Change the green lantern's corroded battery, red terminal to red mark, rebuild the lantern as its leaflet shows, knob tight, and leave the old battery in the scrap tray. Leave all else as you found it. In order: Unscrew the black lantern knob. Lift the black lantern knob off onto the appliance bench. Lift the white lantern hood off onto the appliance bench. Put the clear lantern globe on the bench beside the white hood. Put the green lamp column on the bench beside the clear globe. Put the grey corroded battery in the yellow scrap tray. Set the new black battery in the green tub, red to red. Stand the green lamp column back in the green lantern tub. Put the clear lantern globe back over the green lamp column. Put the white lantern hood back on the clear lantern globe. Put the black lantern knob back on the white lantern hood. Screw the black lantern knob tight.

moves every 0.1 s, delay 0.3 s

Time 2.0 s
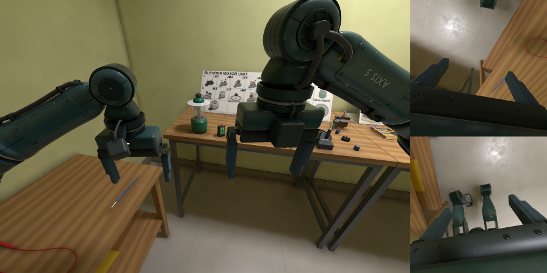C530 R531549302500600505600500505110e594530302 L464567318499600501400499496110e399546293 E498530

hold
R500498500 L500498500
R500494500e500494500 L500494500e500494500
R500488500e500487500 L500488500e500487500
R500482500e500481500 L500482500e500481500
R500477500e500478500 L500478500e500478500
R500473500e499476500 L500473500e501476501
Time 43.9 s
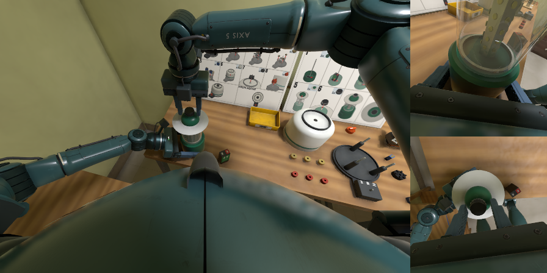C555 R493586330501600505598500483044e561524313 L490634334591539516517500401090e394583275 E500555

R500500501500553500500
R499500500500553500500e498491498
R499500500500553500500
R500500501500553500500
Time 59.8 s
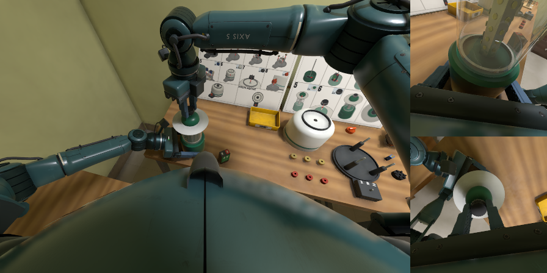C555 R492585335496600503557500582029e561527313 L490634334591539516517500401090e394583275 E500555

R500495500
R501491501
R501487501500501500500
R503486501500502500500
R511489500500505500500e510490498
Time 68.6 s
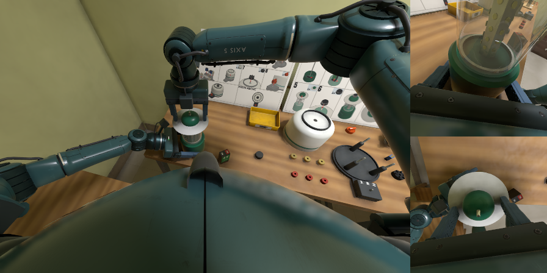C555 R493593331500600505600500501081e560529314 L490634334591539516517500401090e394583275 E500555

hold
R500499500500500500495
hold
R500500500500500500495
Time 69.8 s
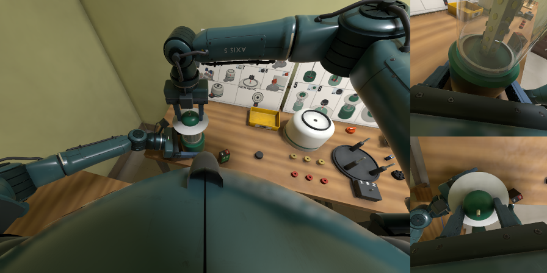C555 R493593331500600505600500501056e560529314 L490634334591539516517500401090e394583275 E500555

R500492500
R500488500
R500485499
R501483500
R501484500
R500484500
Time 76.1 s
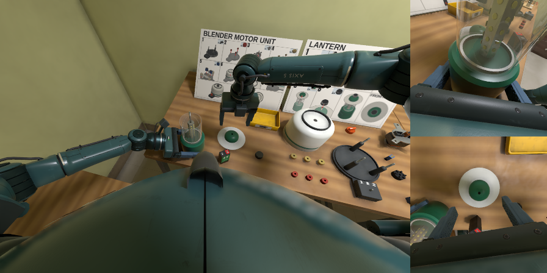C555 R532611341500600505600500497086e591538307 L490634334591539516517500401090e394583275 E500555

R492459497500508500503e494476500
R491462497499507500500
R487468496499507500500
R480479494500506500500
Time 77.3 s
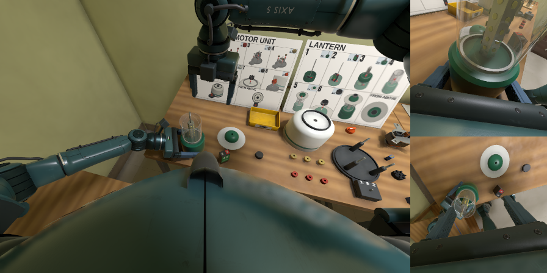C555 R509576334502600504594500467092e574521311 L490634334591539516517500401090e394583275 E500555

R484513497500502500500
R492517498
R497521499
R500523499
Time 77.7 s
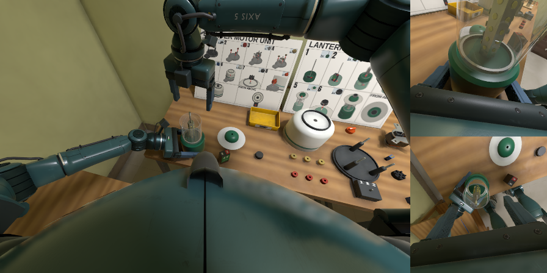C555 R495578331502600504592500461092e562522313 L490634334591539516517500401090e394583275 E500555

R501523499
R501523499e500508501
R501525499
R500524500
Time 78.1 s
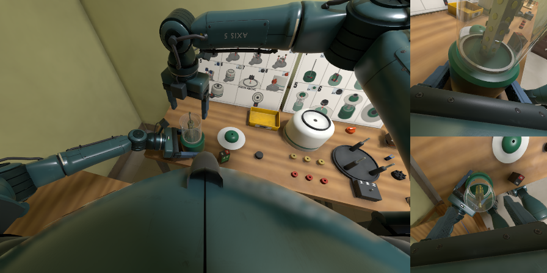C555 R492587330502600504592500460092e560526313 L490634334591539516517500401090e394583275 E500555

R500522501
R499516501
R499510499
R500504499501501500500
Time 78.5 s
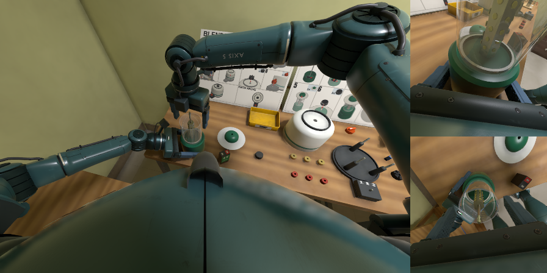C555 R492598330502600504592500460092e560531314 L490634334591539516517500401090e394583275 E500555

R501501500
hold
hold
R500499500500500500496
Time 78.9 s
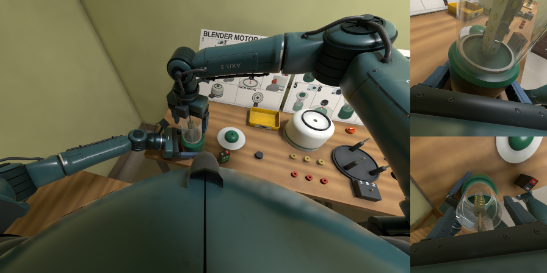C555 R492603329502600504591500460092e559534314 L490634334591539516517500401090e394583275 E500555

R501499499
R501500499500500500496
hold
R500500500500500500496
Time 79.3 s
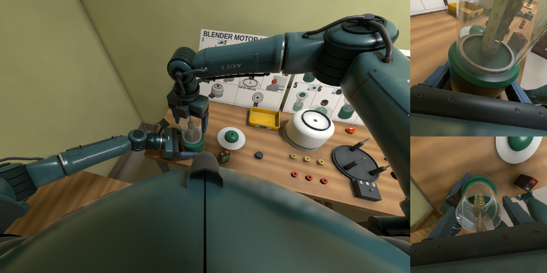C555 R492603330502600505591500459088e559533314 L490634334591539516517500401090e394583275 E500555

hold
R500500500500500500496
hold
R500500500500500500496
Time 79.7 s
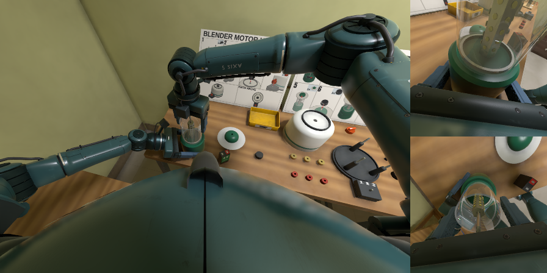C555 R492603329502600505591500459080e559533314 L490634334591539516517500401090e394583275 E500555

hold
hold
R500500500500500500496
hold
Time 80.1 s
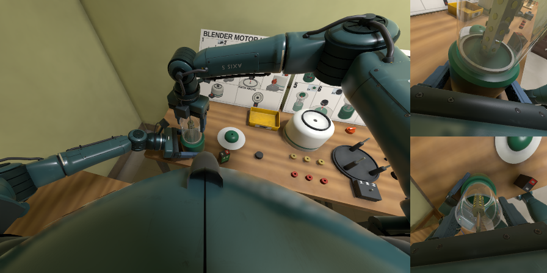C555 R492603329502600505591500459075e559533314 L490634334591539516517500401090e394583275 E500555

hold
R499496500
R499492499
R500486499
R501481500
R502474501
R502468500
R501466500
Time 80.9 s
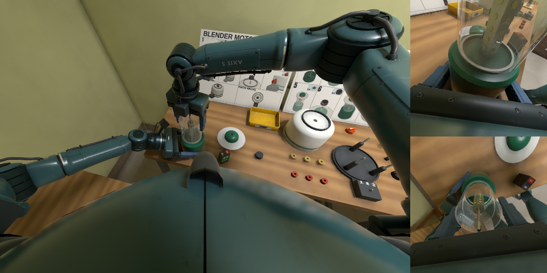C555 R492599329502600505591500459075e560532314 L490634334591539516517500401090e394583275 E500555

R499467500
R499467500
R499467500
R500467501
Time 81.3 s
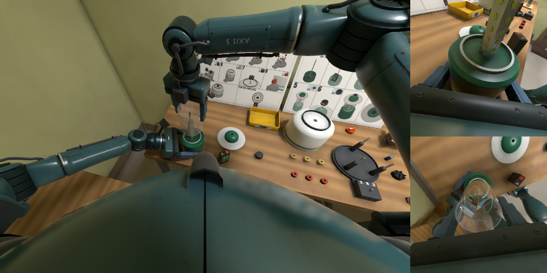C555 R493586329502600505591500459075e561525313 L490634334591539516517500401090e394583275 E500555

R500468501
R500475501
R499484500
R499492500
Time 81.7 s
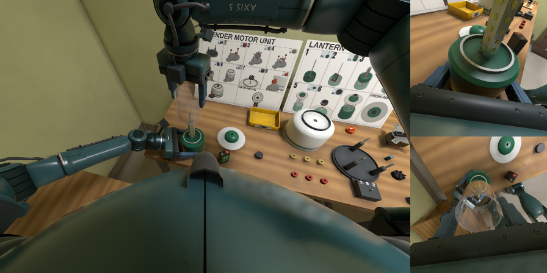C555 R492574329502600505591500459075e561519312 L490634334591539516517500401090e394583275 E500555

hold
hold
hold
R507501507
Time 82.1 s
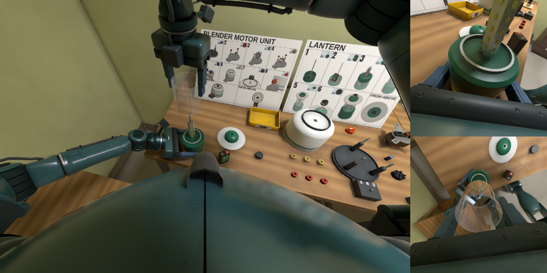C555 R492564330502600505591500459075e560515311 L490634334591539516517500401090e394583275 E500555

R514501515
R521501523
R525502526
R527502527
R527502526
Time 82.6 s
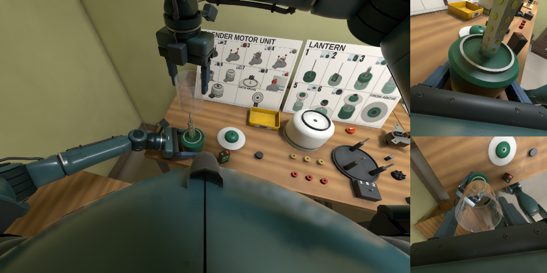C555 R495565333502600505591500459075e562516311 L490634334591539516517500401090e394583275 E500555

R526503528e510502499
R524504529500500500500e506502499
R522508527
R520514523
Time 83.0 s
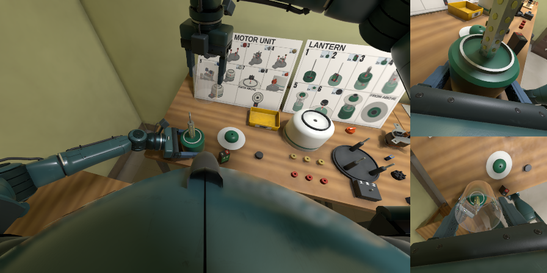C555 R506565344502600505591500459075e568518311 L490634334591539516517500401090e394583275 E500555

R518523519
R516531515
R513536513
R511537513
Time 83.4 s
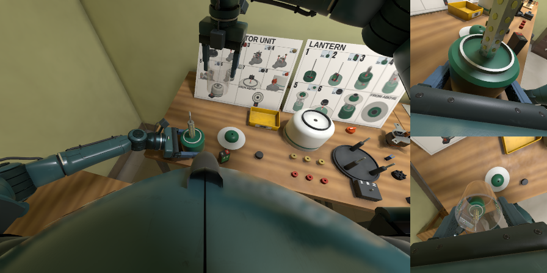C555 R516569356502600504591500459075e570520311 L490634334591539516517500401090e394583275 E500555

R509538512
R508539511
R508537510
R508534509
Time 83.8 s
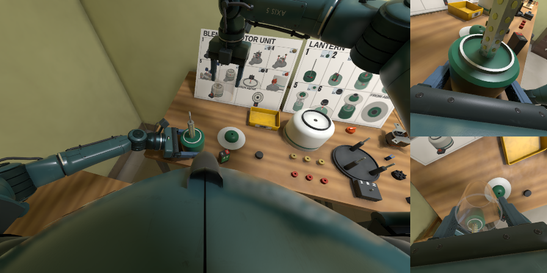C555 R522584362502600504591500459075e572528312 L490634334591539516517500401090e394583275 E500555

R507529507
R505525505
R502522503
R500521501
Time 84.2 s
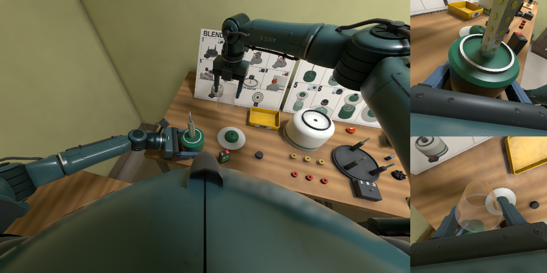C555 R525598366502600504591500459075e570537313 L490634334591539516517500401090e394583275 E500555

R500519501
R500519501
R500518501
R500518501
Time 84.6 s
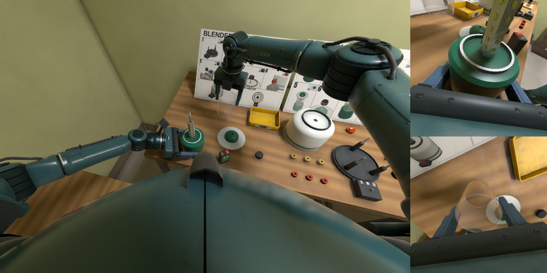C555 R527610368502600504591500459075e568542313 L490634334591539516517500401090e394583275 E500555

R500514501
R501510500
hold
hold
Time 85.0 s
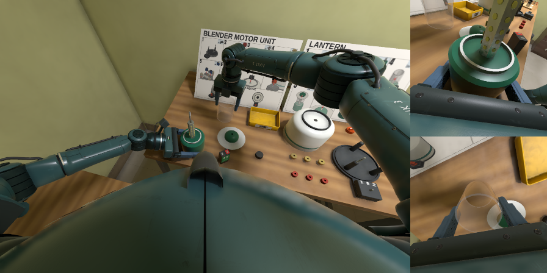C555 R527618368502600504591500459075e566547313 L490634334591539516517500401090e394583275 E500555

hold
R500502500
R500504500
hold
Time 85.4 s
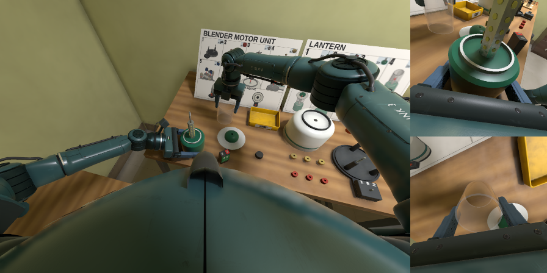C555 R527621368502600505591500459075e566548313 L490634334591539516517500401090e394583275 E500555

hold
R501504500500500500519
hold
hold
hold
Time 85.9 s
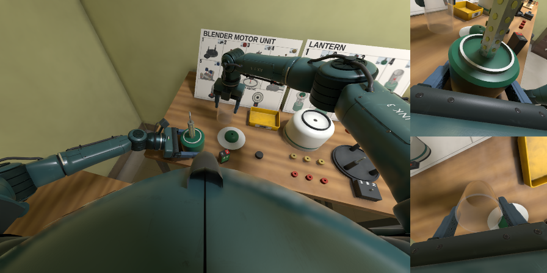C555 R527621368502600505591500459075e565548313 L490634334591539516517500401090e394583275 E500555

hold
hold
hold
hold
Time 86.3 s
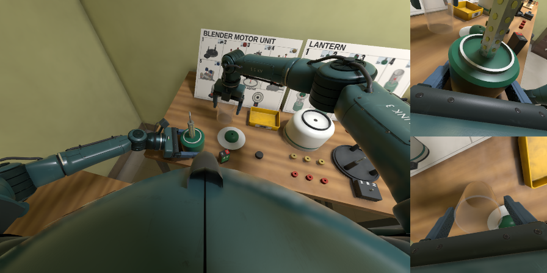C555 R527622368502600505591500459094e565549313 L490634334591539516517500401090e394583275 E500555

R499492500
R499483500
R500474500
R500469499500500500497
R497466496
R493466491499500500496
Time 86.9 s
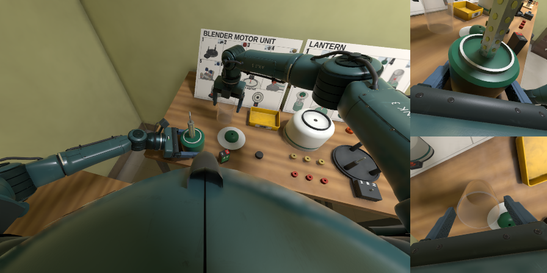C555 R527617368502600505591500459094e566547313 L490634334591539516517500401090e394583275 E500555

R489466487
R486465483500500500496
R483463480e504477499
R481463480499500500496e500476498
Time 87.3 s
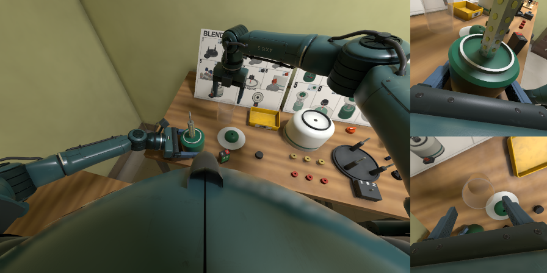C555 R525603366502600505591500459087e570539313 L490634334591539516517500401090e394583275 E500555

R479464479
R478466478500500500496
R479470477
R480476477500500500496
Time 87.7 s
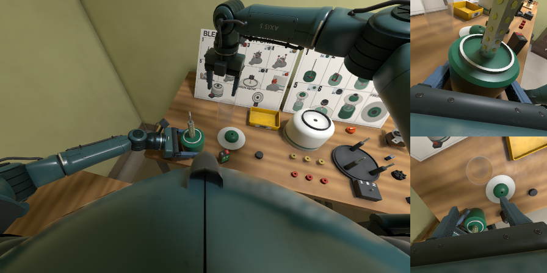C555 R517587357502600505591500459079e571530313 L490634334591539516517500401090e394583275 E500555

R479487476
R478495475499500500496
R478501474
R478503473500500501496
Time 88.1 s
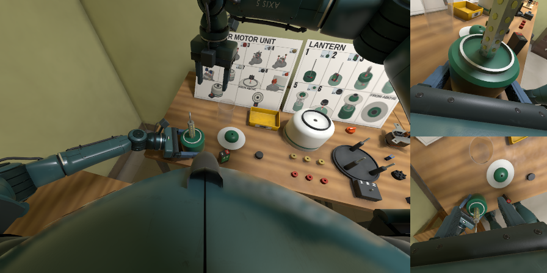C555 R508575347502600505591500459071e570522312 L490634334591539516517500401090e394583275 E500555

R478505474
R479507476500500500496
R484511482
R490516489499500500496
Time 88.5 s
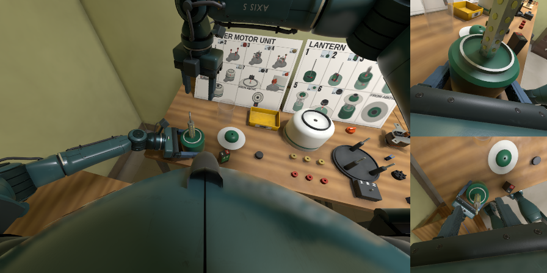C555 R499575336502600505591501459063e566521312 L490634334591539516517500401090e394583275 E500555

R496520495
R499523498500500500496
R500524499
R500524500500499500496
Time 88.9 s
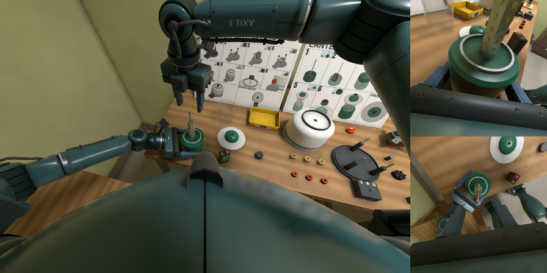C555 R493581329502600504591500459055e562523313 L490634334591539516517500401090e394583275 E500555

R500523502
R500523502
R500523501
R501521500e497509501
